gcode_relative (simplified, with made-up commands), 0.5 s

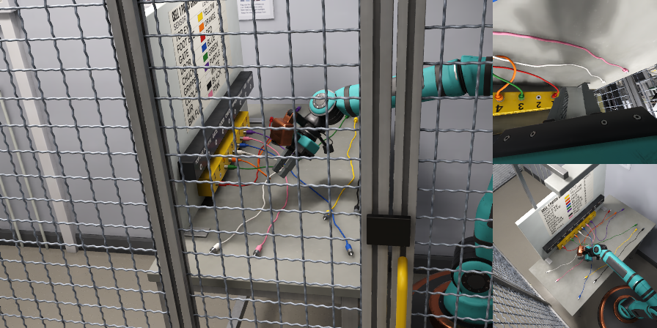R 568 234 97, 36 64 -68, -88 48 -1, 27. Camera -253 1452 901, 54 -70 -47, -82 -57 -9

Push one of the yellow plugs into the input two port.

G91 G1 X-92.7 Y11.5 Z-20.7 A0.3 B-0.1 C20.7 S27.0
